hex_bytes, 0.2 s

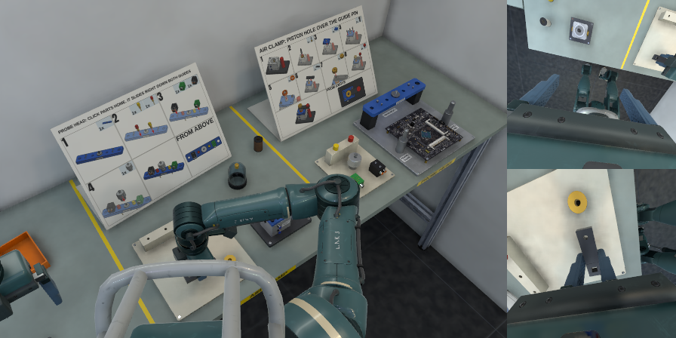R -130 956 510, 0 100 0, 51 0 -86, 24. L -359 659 271, 0 100 0, 82 0 57, 110. Base. Camera 1860, 0 76 65, 100 0 0

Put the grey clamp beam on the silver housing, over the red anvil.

8FA7D76627FC8007E4FFF800800800800800800000800800800
